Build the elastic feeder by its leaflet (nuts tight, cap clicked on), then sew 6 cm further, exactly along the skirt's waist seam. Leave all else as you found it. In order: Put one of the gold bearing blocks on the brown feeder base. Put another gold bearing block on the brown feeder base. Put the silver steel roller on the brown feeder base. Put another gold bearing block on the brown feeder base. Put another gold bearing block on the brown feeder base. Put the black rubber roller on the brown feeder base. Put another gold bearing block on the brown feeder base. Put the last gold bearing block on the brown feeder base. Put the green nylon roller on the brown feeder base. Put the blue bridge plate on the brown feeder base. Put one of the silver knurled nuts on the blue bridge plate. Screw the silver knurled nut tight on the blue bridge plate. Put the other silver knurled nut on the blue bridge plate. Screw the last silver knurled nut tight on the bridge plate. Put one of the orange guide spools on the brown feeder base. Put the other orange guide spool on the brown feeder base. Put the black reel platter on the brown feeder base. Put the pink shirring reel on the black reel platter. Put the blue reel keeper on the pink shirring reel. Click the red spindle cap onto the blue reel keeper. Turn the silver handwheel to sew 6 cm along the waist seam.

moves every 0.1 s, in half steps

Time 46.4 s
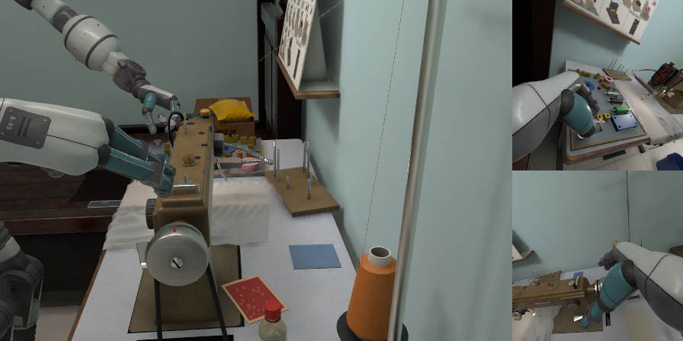C524 R454557385514571569598500480119t521486652i530630654m506630655e330581382 L428616592504558419400500495011t521464653i523420654m508446593e314520668

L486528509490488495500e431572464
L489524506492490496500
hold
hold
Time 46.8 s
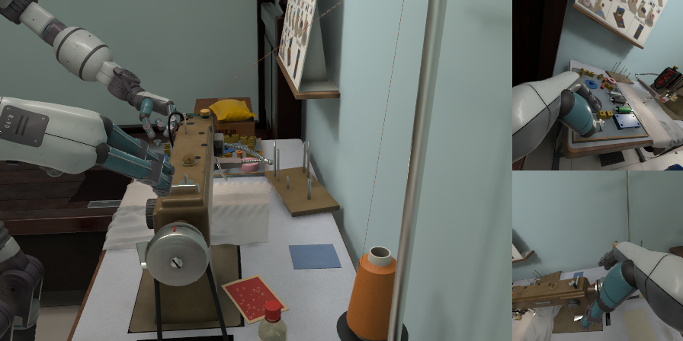C524 R454557385514571569598500480119t521486652i530630654m506630655e330581381 L426620593510554416401502489011t521464653i523420654m508446593e305530662

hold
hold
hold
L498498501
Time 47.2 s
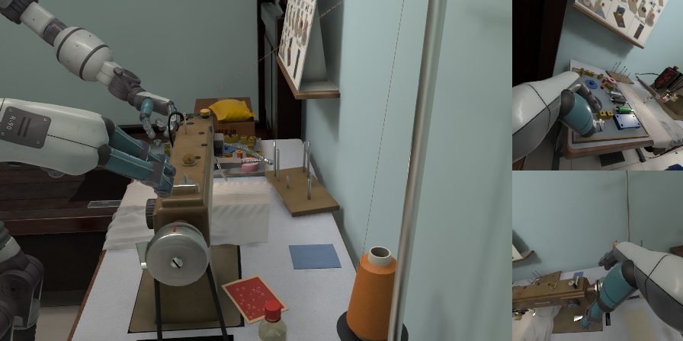C524 R454557385514571569598500480119t521486652i530630654m506630655e330581381 L426620593510554417401502489011t521464653i523420654m508446593e305530662

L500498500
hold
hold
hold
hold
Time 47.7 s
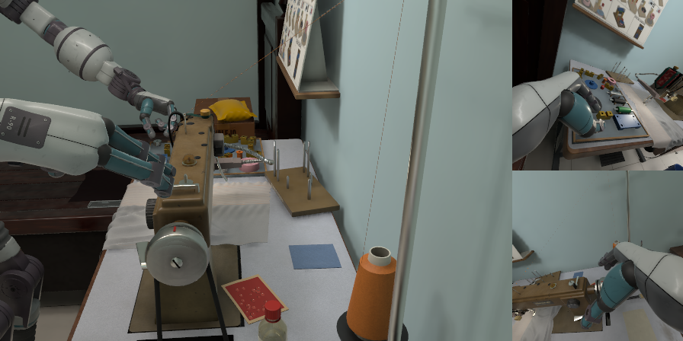C524 R454557385514571569598500480119t521486652i530630654m506630655e330581381 L426619593510554417401502489011t521464653i523420654m508446593e305530662

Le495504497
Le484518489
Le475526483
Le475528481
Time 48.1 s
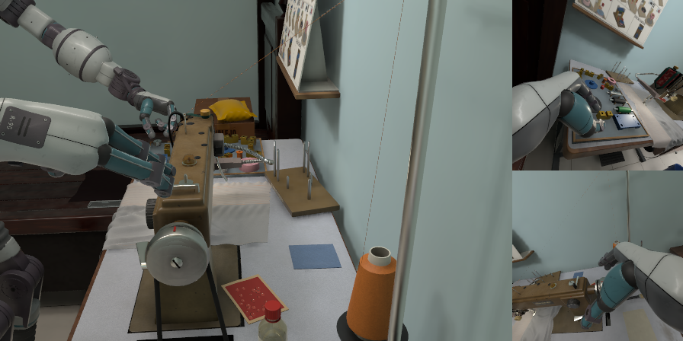C524 R454557385514571569598500480119t521486652i530630654m506630655e330581381 L426619593510554416401502490011t521464653i523420654m508446593e302533660

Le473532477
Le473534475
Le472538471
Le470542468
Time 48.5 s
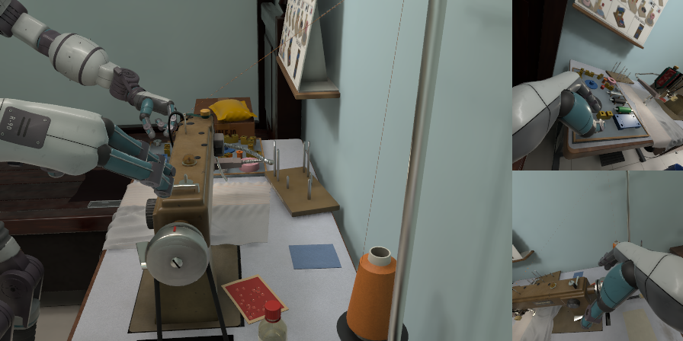C524 R454558385514571569598500480119t521486652i530630654m506630655e329581382 L426620593510554417401502490011t521464653i523420654m508446593e296541655

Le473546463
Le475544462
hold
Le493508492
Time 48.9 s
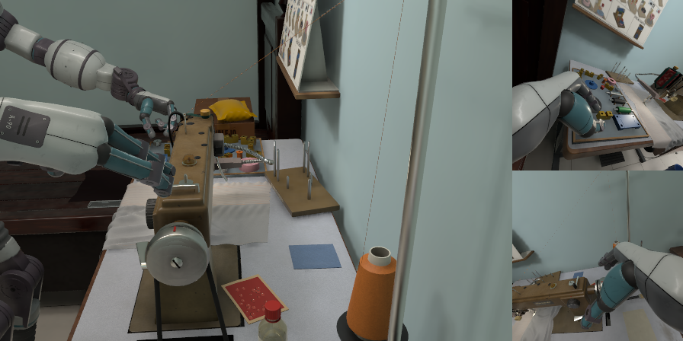C524 R454557385514571569598500480119t521486652i530630654m506630655e330581381 L426619593510554417401502489011t521464653i523420654m508446593e291549648

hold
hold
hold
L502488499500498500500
